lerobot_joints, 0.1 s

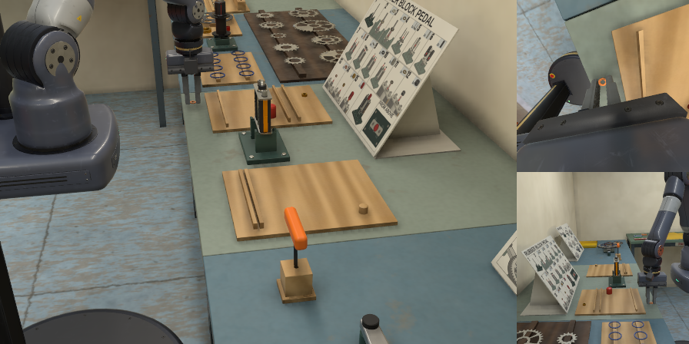R joints -45 43 100 0 37 -45, 348 285 873, 0 -1 -100, 100 1 0, 14. Torso joints 540. Base. Camera 295 -1205 1456, 13 87 -47, 99 -15 -2
{"j1.pos": -44.8, "j2.pos": 42.8, "j3.pos": 100.0, "j4.pos": -0.4, "j5.pos": 37.4, "j6.pos": -45.3, "grip.pos": 13, "t1.pos": 539.6, "forward.pos": 0.0, "left.pos": 0.0, "turn_left.pos": 0.0}

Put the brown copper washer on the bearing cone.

{"j1.pos": -44.5, "j2.pos": 42.3, "j3.pos": 99.7, "j4.pos": -0.3, "j5.pos": 38.1, "j6.pos": -45.5, "grip.pos": 11, "t1.pos": 539.6, "forward.pos": 0.1, "left.pos": 0.0, "turn_left.pos": 0.0}
